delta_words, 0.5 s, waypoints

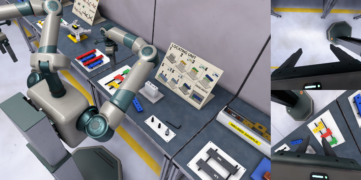R -147 874 1029, 8 99 -9, 2 9 100, 54. L -788 754 991, 0 100 0, 78 0 -63, 128. Base. Camera 1069, 0 73 68, 100 0 0

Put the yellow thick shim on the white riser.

R left 4 down 113 near 4 tipaway 1 cw 47 tipright 10 L right 0 B500500500
